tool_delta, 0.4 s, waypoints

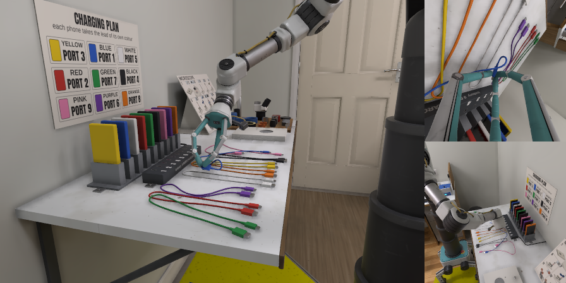R -29 245 718, -28 64 -71, -24 -77 -60, 5, tips 0 -13 200, 6 3 200, -5 4 199. Base. Camera 286, 0 25 97, 100 2 0

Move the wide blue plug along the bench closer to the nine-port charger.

R502522524500532473495t500505499i496496498m504496498 B500499500
